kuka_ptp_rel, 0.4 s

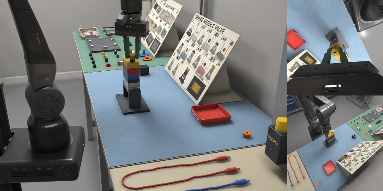R joints -24 1 94 0 86 -48, 371 64 208, -1 -1 -100, -95 31 0, 26. Torso joints 380. Base. Camera 363 -1150 598, 3 91 -41, 100 -4 -1

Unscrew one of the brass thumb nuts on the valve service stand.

PTP_REL {A1 0.10, A2 -0.09, A3 0.06, A4 0.12, A5 -0.15, A6 -6.37}
GRIP(21.2)
